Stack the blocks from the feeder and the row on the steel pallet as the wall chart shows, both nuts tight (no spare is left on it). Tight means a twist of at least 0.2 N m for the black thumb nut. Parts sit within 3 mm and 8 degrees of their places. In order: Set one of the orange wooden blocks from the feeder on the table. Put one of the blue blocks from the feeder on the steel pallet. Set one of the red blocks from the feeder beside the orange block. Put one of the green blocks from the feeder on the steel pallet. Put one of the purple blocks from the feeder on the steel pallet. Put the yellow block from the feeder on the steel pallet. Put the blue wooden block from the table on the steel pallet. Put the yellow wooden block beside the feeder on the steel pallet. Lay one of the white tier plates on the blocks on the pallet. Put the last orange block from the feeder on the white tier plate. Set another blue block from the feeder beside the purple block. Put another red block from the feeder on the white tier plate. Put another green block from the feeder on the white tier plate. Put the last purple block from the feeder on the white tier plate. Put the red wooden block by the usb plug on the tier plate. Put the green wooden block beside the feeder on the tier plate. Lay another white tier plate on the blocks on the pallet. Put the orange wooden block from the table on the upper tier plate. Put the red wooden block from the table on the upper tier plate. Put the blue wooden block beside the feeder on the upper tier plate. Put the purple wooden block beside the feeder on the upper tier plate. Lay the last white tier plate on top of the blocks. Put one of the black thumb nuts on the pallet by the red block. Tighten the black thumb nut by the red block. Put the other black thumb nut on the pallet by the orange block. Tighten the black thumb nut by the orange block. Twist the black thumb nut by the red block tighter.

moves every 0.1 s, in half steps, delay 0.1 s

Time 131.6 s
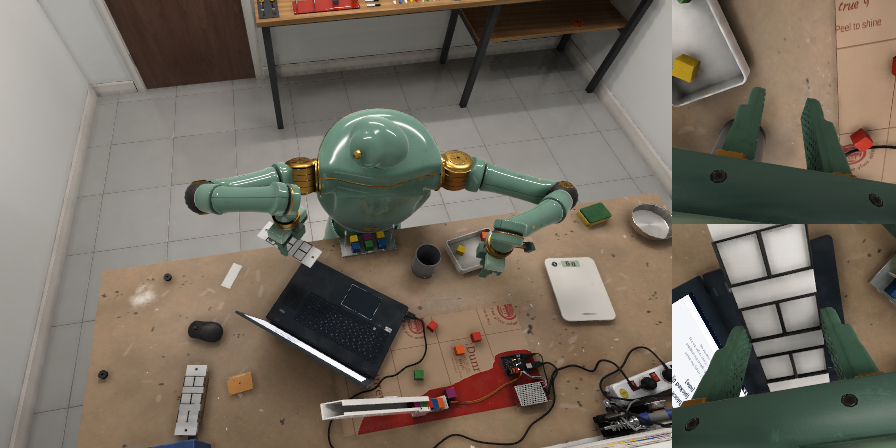C558 R467756392500600500555500584057e407732417 L609785385500600499475499403031e664750427

B497507485
B494513471
B492519457
B491524446
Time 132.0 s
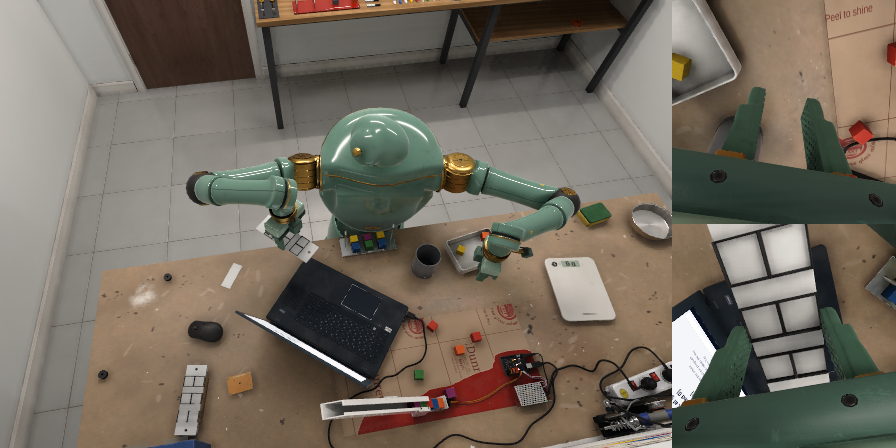C558 R465756398500600501560499580057e407732425 L606785382500600499469499405031e664750422

B489529437
B488532430
B488535424
B488535424
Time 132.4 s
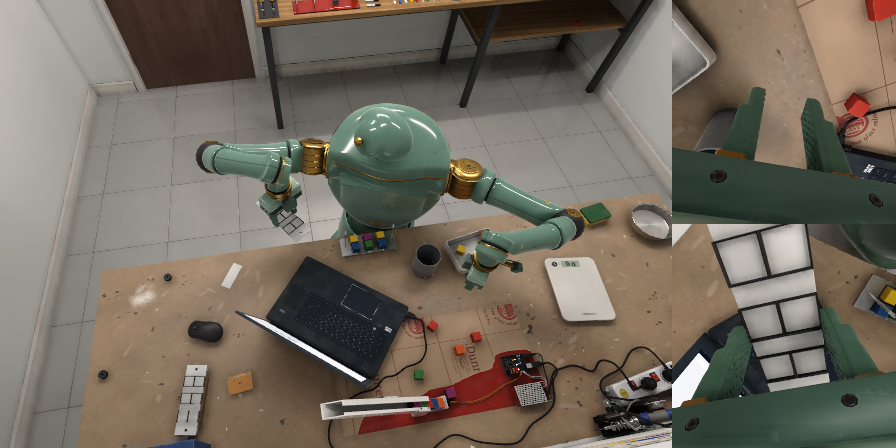C558 R462756417500600500574499567057e409732452 L596785374499600499451499413031e661750403

B488534427
B488531432
B489527439
B491523449
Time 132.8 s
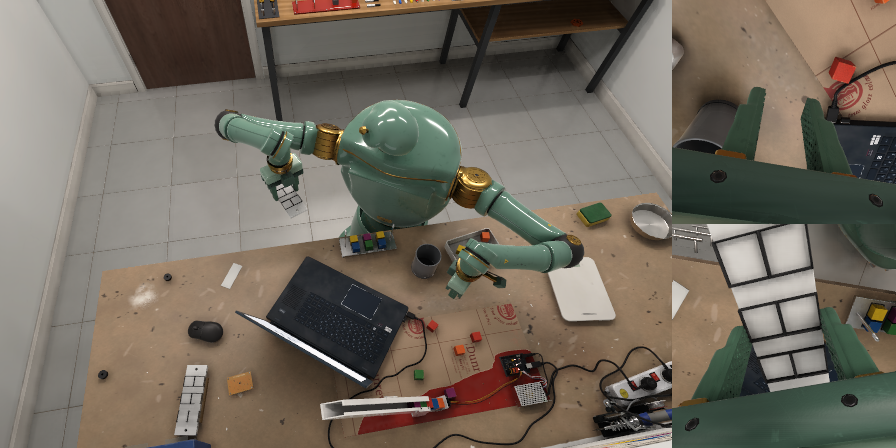C558 R462756438500600500587500550057e418732484 L584785368499600499434499425031e654750382

B493517463
B496511477
B498505489
B497503490
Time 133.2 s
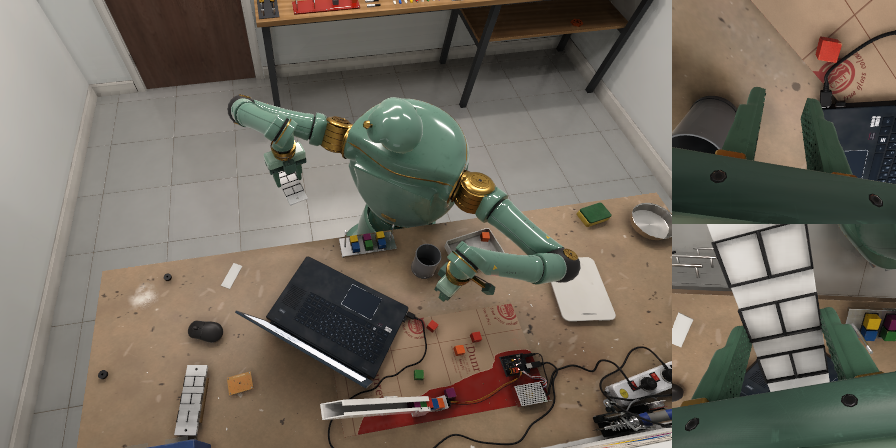C558 R463756448500600500591500541057e426732501 L578785366499600499427499432031e648750372

B492505480
B486509466
R503496504499500502500 B482513453
B479516443
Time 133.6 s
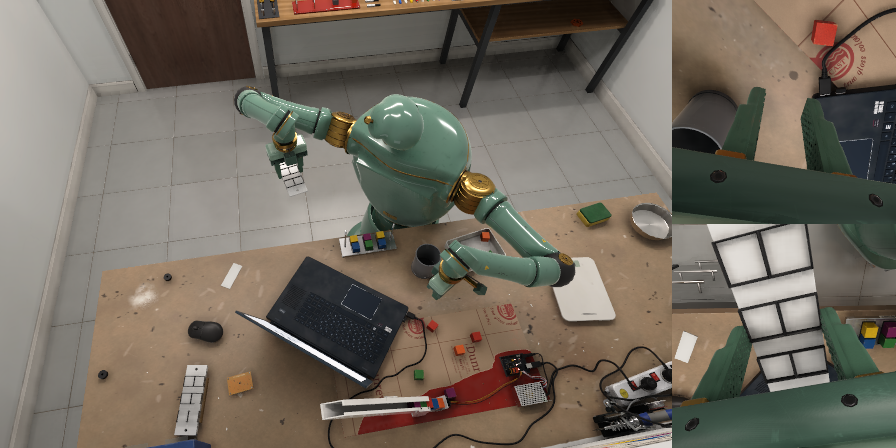C558 R464756458500600500594499534057e430732511 L573785368499600500422499437031e644750369

B475518434
B473520428
B471522424
B471522424
